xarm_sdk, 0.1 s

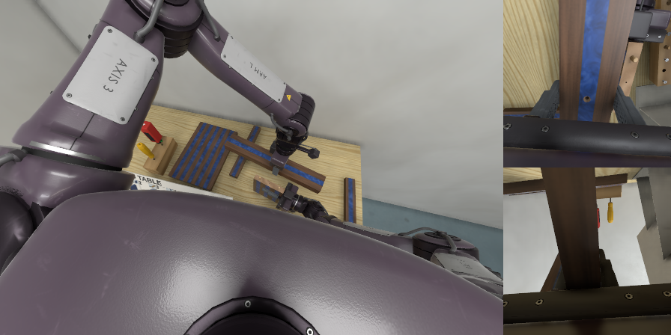R 355 13 111, 25 97 0, -97 25 0, 22. L 417 -16 215, -1 0 -100, -97 25 1, 64. Base. Camera 116 13 788, 42 11 -90, 25 -97 0
right.set_servo_cartesian([355.3, 12.5, 111.3, 52.4, 89.8, 128.0])
right.set_gripper_position(168)
left.set_servo_cartesian([417.2, -16.3, 214.6, 179.7, 0.0, -104.4])
left.set_gripper_position(492)
base.move(0.0, 0.0, 0.0)

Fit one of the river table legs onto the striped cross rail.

right.set_servo_cartesian([354.5, 12.6, 110.4, 78.6, 89.6, 154.3])
right.set_gripper_position(0)
left.set_servo_cartesian([396.4, -9.5, 214.0, 179.7, 0.2, -104.3])
left.set_gripper_position(416)
base.move(0.0, -0.1, 0.0)
